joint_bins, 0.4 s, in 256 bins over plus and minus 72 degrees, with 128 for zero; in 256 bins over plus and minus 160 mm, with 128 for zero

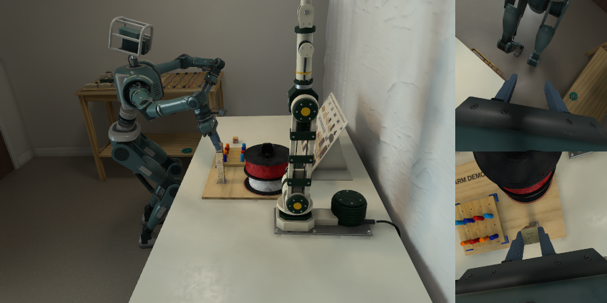R joints 86 79 -59 42 -103 89 -25, 399 -751 185, 32 -8 -94, -25 -97 0, 28. L joints 94 38 -92 84 -55 107 -113, 415 169 152, -55 -15 -82, -27 96 0, 56. Torso joints 301. Base. Camera 285 -2050 786, 10 89 -44, 99 -14 -6

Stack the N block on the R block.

126 128 128 128 130 126 128 0 128 128 128 128 128 128 128 129 128 128 128 128
